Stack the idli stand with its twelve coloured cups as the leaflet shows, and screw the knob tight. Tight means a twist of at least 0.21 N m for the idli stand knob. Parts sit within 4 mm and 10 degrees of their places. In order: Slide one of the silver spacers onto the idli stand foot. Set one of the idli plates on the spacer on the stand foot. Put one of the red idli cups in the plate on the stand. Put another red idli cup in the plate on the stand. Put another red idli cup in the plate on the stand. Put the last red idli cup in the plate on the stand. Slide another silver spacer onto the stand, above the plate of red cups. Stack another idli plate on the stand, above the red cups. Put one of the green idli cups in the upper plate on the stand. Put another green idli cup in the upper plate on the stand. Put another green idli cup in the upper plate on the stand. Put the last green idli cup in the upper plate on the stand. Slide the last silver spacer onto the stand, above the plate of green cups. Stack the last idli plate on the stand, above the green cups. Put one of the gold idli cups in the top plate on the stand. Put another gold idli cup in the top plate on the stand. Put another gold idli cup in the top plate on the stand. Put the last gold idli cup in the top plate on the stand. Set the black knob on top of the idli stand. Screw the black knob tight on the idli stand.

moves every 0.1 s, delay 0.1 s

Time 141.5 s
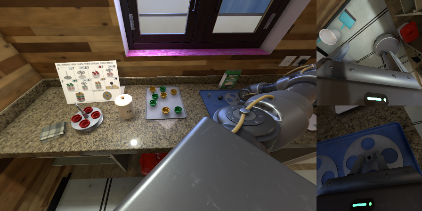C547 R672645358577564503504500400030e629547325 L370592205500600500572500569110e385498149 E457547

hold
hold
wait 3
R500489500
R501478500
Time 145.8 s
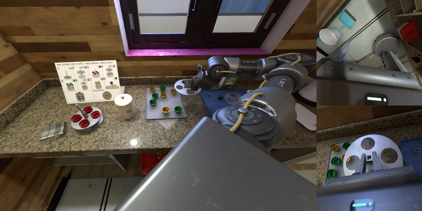C547 R548607403487564576599499517019e618547341 L370592205500600500572500569110e385498149 E457547

R441489496500480500500
R440489494500480500500
R441489493500480500500
R442490492500480501500
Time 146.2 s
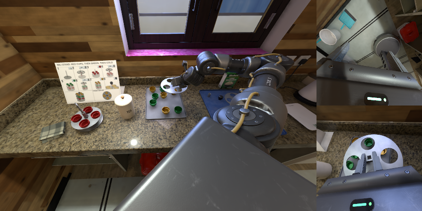C547 R523603401467565568590500544019e610551350 L370592205500600500572500569110e385498149 E457547

R443489490500481501500e473504520
R442489488500481501500e471502521
R443490486500482500500
R443491483500482500500
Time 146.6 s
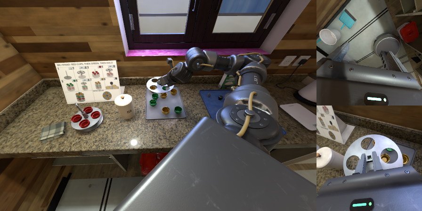C547 R500599397449565557574500567019e599554359 L369592205500600500572500569110e385498149 E457547

R443488482501482500500
R442489482500482500500
R444492482500483501500
R444492481500484501500
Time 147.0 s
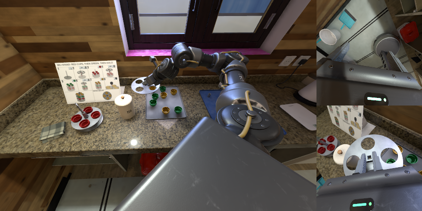C547 R476595390437565542555500583019e583556367 L370592205500600500572500569110e385498149 E457547

R444491480500484500500e457500515
R444490480500483500500e455498512
R443491480500483500500e454499510
R443493479500484501500e453501507
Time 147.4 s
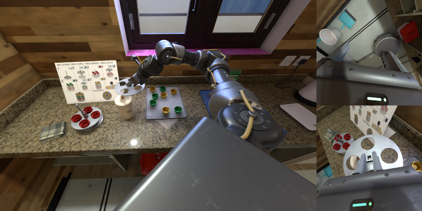C547 R453592381428565526534500594019e565556373 L370592205500600500572500569110e385498149 E457547

R444495478500484501500
R445497477500483500500
R444497477500483500500
R445499477500483501500
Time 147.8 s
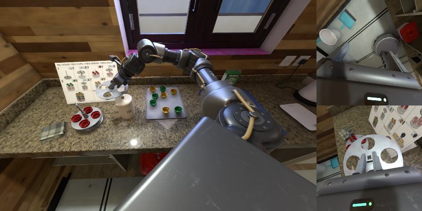C547 R430590372424565508510500599019e545557375 L370592205500600500572500569110e385498149 E457547

R447504477500483501500
R450511476500482501500
R454516476501483500500
R465518482501487500500
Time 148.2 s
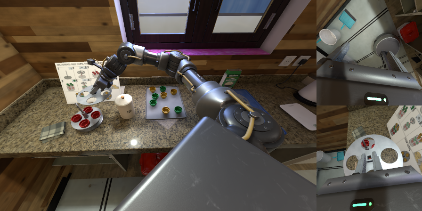C547 R408593362424564488485501599019e524558372 L370592205500600500572500569110e385498149 E457547

R477516488500491500500
R490510495500495501500
hold
R502500501500500500500
